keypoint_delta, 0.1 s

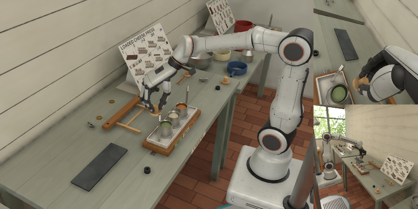R -2 768 1117, -1 100 -1, -98 -2 -20, 15, tips 21 49 177, 34 85 178, 9 85 178, -14 61 80, -31 59 73. Camera 1772, 0 56 83, 100 0 0

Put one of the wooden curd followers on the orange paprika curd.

R540507537489499500517500505t501510497i499494498m500495498r500500500l501499500
